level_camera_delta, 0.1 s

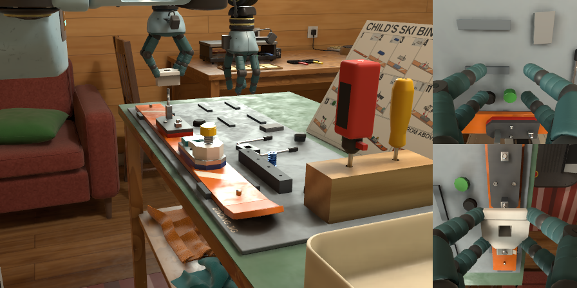R -115 165 1095, 0 100 0, -94 0 -35, 41, tips 20 -28 130, 19 29 131, -19 25 130, -19 -24 130. L 60 211 1142, 0 100 0, 34 0 -94, 39, tips 19 28 131, 19 -28 131, -19 -28 131, -19 28 131. Base. Camera 1140, 0 30 95, 100 0 0

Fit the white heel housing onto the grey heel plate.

R500507500500500500485t499529488i501455475m501461479r501537480 L500500500500500500501t500500500i500499500m500500500r500500500 B500500500
